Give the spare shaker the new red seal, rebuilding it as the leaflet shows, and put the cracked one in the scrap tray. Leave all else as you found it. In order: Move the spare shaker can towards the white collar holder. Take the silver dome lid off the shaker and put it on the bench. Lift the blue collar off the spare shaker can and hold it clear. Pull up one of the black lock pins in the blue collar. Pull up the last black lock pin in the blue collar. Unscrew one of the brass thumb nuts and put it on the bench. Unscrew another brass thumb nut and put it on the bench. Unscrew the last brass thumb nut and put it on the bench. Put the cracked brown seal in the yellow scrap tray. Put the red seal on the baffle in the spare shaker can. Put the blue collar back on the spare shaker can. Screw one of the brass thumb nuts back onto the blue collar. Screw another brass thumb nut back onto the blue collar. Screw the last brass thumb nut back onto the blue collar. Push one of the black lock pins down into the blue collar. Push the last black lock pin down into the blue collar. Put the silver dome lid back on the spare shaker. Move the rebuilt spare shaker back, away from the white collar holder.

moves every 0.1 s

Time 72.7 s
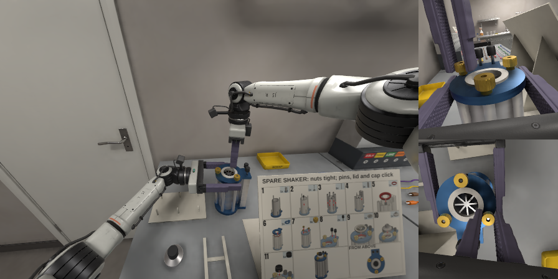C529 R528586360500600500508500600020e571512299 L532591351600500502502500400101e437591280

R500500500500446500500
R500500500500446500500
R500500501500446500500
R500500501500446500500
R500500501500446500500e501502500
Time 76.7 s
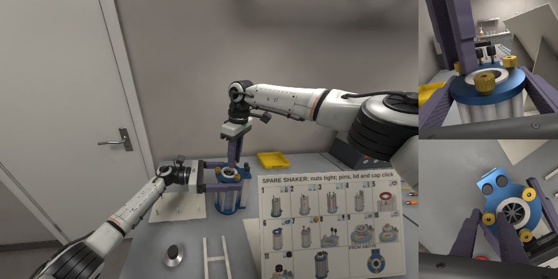C529 R528585360500600500429500430029e574520301 L532591351600500502502500400101e437591280

R500500500500554500500
R500499500500554500500
R500500500500554500500
R500500500500554500500
R500500500500554500500
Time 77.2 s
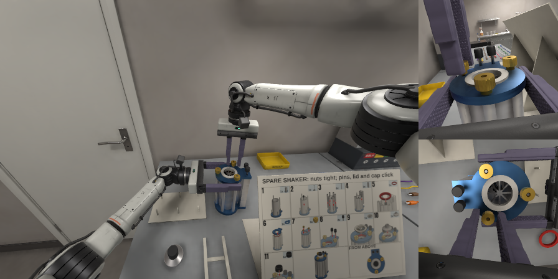C529 R528585360500600500404500526029e574517300 L532591351600500502502500400101e437591280

R500500500499554500500
R500500500499554500500e495493498
R500500500500554499500
R500499500500554499500
R500500500500554500500
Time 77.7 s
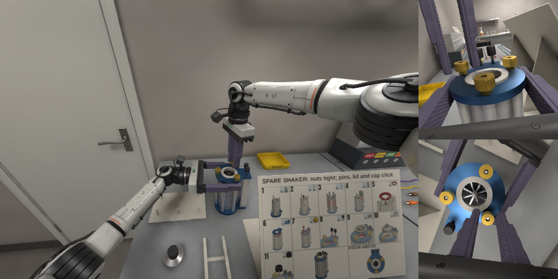C529 R528585361500600500475500597029e572514299 L532591351600500502502500400101e437591280

R500500500500554500500
R500500499500554500500
R500500500500550500500
R500500500499531500500
hold
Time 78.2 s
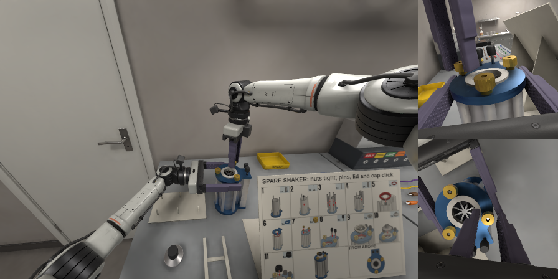C529 R528585360500600499551501586029e570512299 L532591351600500502502500400101e437591280

R500500500500501500500
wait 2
R500500500500500500484
hold
R501501500
hold
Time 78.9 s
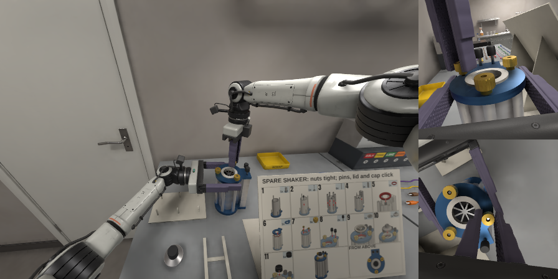C529 R528585360499600500551501586020e570512299 L532591351600500502502500400101e437591280

R501501500
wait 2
R501501500500500500490
R501501500500496500500
R501501500500477500500
R501501500500456500500
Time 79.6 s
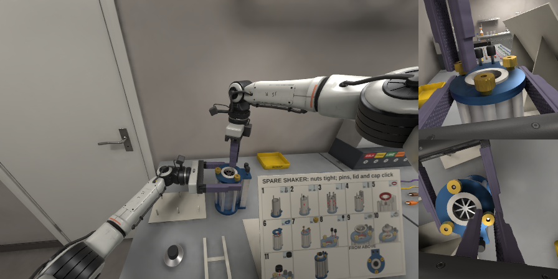C529 R528585360500600500529501596020e571512299 L532591351600500502502500400101e437591280

R501501500500447500500
R501501500500446500500
R501501500500446500500
R501501500500445500500e503503500
R501501501500445501500
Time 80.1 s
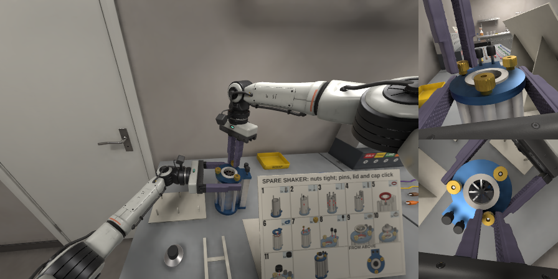C529 R528585360500600499432500573020e572515300 L532591351600500502502500400101e437591280

R501501501500446501500
R501501501501446501500
R500501501501446500500
R500501501501446500500
R500501501500446501500
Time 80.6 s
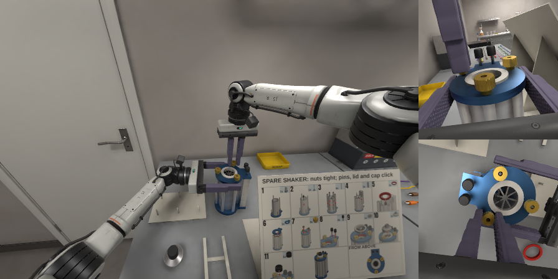C529 R528585360500600499403500478020e574518301 L532591351600500502502500400101e437591280

R500501501500446501500
R500501501501446501500
R500501501500446501500e502501499
R500501501500446501500
R499500501500446500500
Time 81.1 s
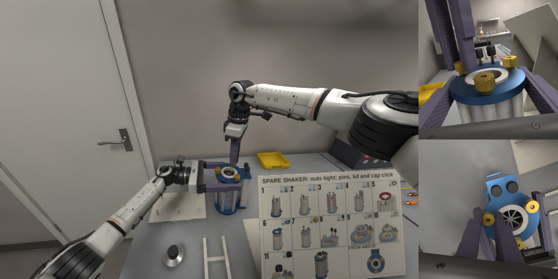C529 R529585360500600500470500405020e574519301 L532591351600500502502500400101e437591280

R499500501500446500500
R499500500500446501500
R499500500500446501500
R500500500500446500500
R500500500500446500500
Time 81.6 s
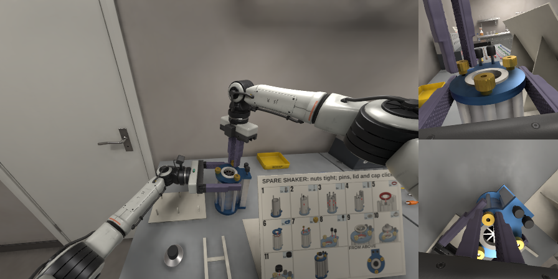C529 R529585360500600499567500426020e575522302 L532591351600500502502500400101e437591280

R499500500500446500500
R500500500500446500500
R500500500500446500500
R500500500500449500500
R500497500500469500500
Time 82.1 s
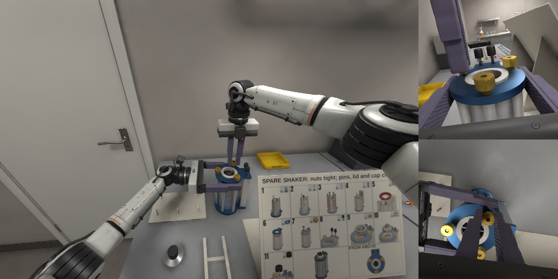C529 R528585360500600499599500514020e575524302 L532591351600500502502500400101e437591280

R500495500500490500500
hold
hold
hold
R500495498
R499490494500502500500
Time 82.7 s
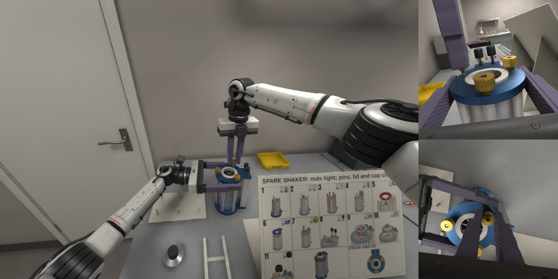C529 R528583360500600500598500517020e575523302 L532591351600500502502500400101e437591280

R496483482500506500500e510485495
R492477468500510500500
R490474457500514500500
R487475449499517501500
R485477445499518501500
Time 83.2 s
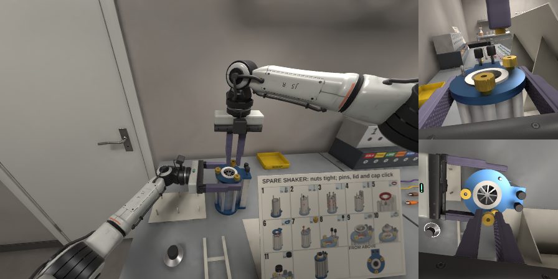C529 R524571342500600501600500496020e584514297 L532591351600500502502500400101e437590280

R484480444499518500500
R482485444499519500500e504480489
R479491444498519501500e499481491
R476504447498519501500e494487495
R474517453499518500500
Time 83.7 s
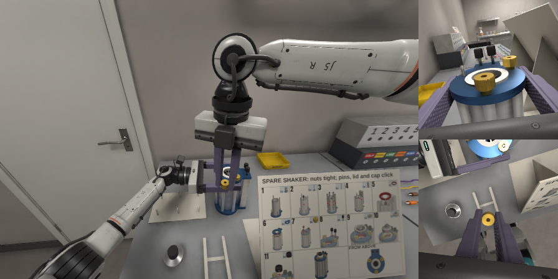C529 R514566311500600501592501461020e586504292 L532591351600500502502500400101e437590280

R474532463499518500500
R475544473499519501500
R478553483499519501500
R480556491500518501500e477515511
R482558497500518501500e477517511
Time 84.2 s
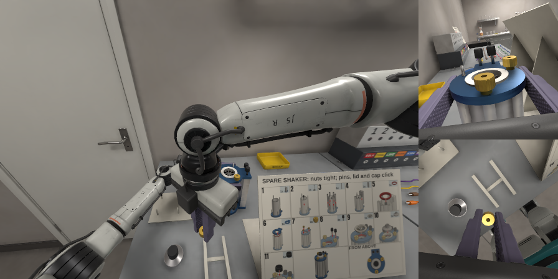C529 R501590298501600500573500432020e574508297 L532591351600500502502500400101e437590280

R483559501500518501500e476523512
R485559504500518501500e477526511
R487556505501517501500e479527509
R489547505501513501500e481523506
R492538504501509501500
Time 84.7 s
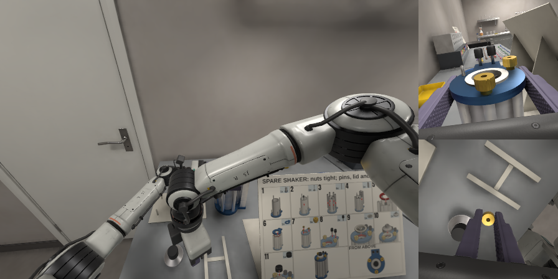C529 R494621299501600500548500412020e561522302 L532591351600500502502500400101e437590280

R496527502500505501500
R499517501
R500510501
R500507500
R500503500
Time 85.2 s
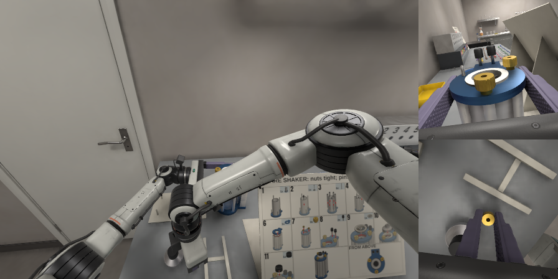C529 R493631300500600500544500410020e559527303 L532591351600500502502500400101e437590280

hold
hold
R500500500
hold
hold
hold
R500500500500500500515
R500500500500500500513
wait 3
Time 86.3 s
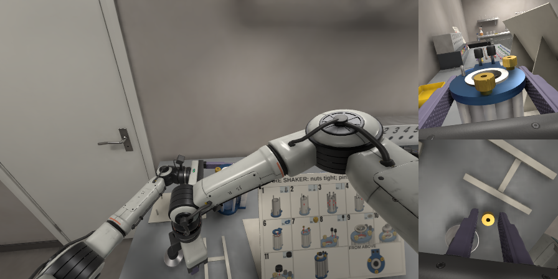C529 R493631300500600500544500410033e559527303 L532591351600500502502500400101e437590280

hold
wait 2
R500496500500501500500
R500491500500503500500
R500481501500511500500
R501472502500521500500
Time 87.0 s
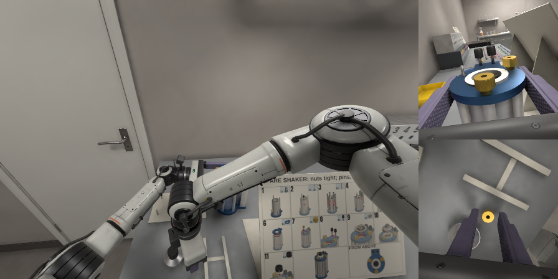C529 R493626300500600500537500407033e560524302 L532591351600500502502500400101e437590280

R502464504500533500500
R502460505500543499500
R502458506500548500500e505469489
R503458507500550500500e506468487
R503458508500550500500e505471487
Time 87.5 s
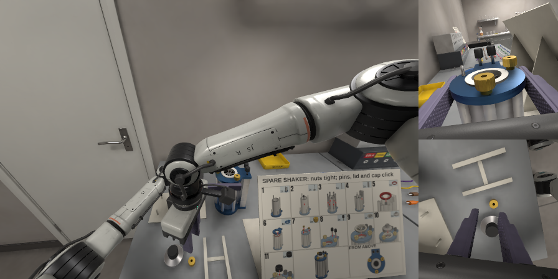C529 R494604303500600501458501409033e564509297 L532591351600500502502500400101e437590280

R504458509500550500503e505472486
R505459512499550500500e505473485
R506460514499550500500
R507462518500550500496
R508464521500550500500
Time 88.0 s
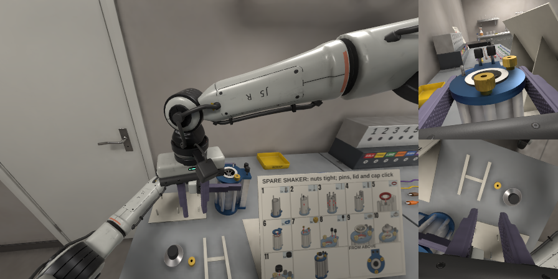C529 R497581310500600500401500484036e567495289 L532591351600500502502500400101e437590280

R511469525500551500500
R512474529500550499500
R514481533500550499500
R515489536500550500500
R516498538500550500500
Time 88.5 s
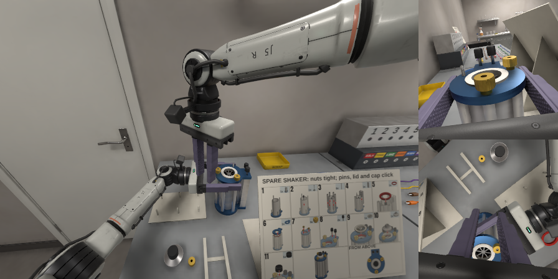C529 R504568327500600500432500573030e565490285 L532591351600500502502500400101e437590280

R516506538500550500500e493511509
R515512537501550500500e497519515
R515517536501548500500e497521516
R512520530501541500500
R509521522501532499500
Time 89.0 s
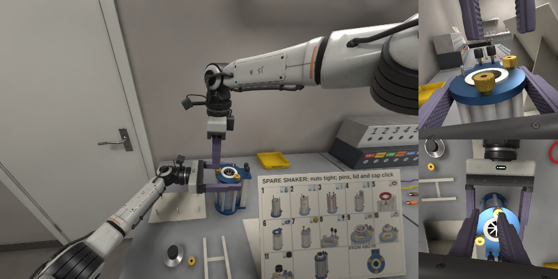C529 R511575347500600500516500599030e562499292 L532591351600500502502500400101e437591280

R505517513501520500500
R502511506500509500500
R501505502500503500500
hold
hold
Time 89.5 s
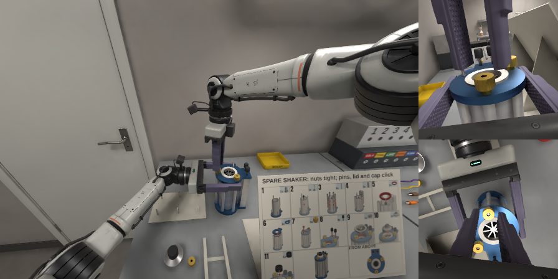C529 R513581351500600500536500593030e560502294 L532591351600500502502500400101e437591280

hold
R500501501
R500503501
R500508501
R500511500
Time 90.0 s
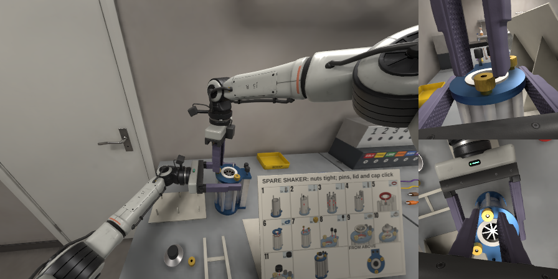C529 R513583351500600500535500594030e560503294 L532591351600500502502500400101e437591280

R500511500
R500509500
R500506500
hold
hold
R500499500500500500480
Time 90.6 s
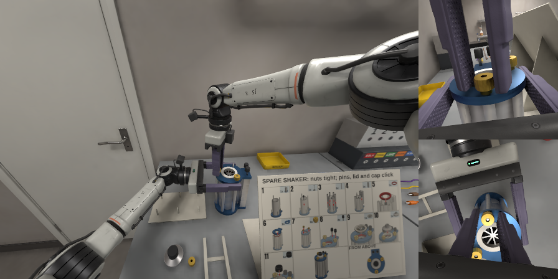C529 R513586351500600500535500594030e561504295 L532591351600500502502500400101e437591280

hold
R500500500
hold
hold
hold
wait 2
